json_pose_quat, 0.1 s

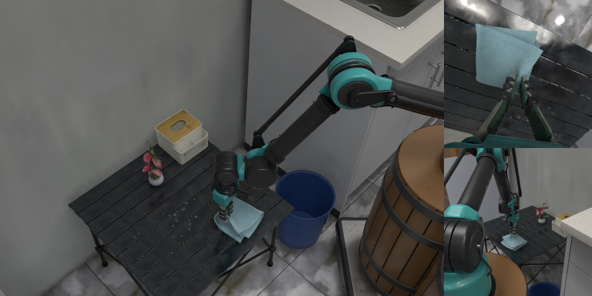R 208 688 483, 0 0 -100, -82 57 0, 9. Camera -718 691 1897, 65 1 -76, 1 -100 0
{"arm": {"position": [0.208, 0.688, 0.483], "rotation": [0.001, 0.463, -0.886, 0.001], "gripper": 0.009}}

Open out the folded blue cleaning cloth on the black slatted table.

{"arm": {"position": [0.207, 0.688, 0.483], "rotation": [0.001, 0.462, -0.887, 0.001], "gripper": 0.000}}
